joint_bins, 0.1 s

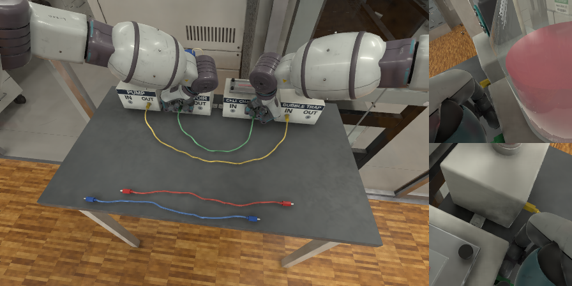R joints 108 29 -115 93 -103 69 -16, 751 -69 35, 19 49 -85, 1 -87 -50, 0, tips 23 43 133, 28 69 136, 9 56 79. L joints 110 30 -122 91 -112 90 -20, 750 223 37, 16 0 -99, -1 -100 0, 13, tips 24 -35 133, 26 -82 135, 9 -55 92. Torso joints 515. Base. Head 7 53. Camera 162 9 629, 60 7 -80, 12 -99 0

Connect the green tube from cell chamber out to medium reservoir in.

128 128 128 128 128 128 128 0 128 128 128 128 128 128 128 128 128 128 128 128 128 128 128 128 28 128 128 128 128 128 128 128 128 128 128 128 128 128 128 128
